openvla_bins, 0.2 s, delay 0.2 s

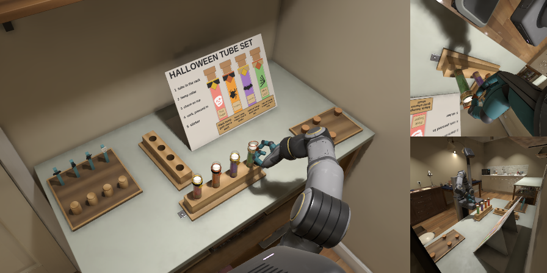R 156 40 1051, -51 -37 77, -49 87 9, 3, tips 15 26 91, 16 47 92, 5 36 58. Base. Camera 960, 0 -67 -74

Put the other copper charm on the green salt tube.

128 130 130 141 120 135 0 128 128 128 128 128 128 128 128 128 128 128 128
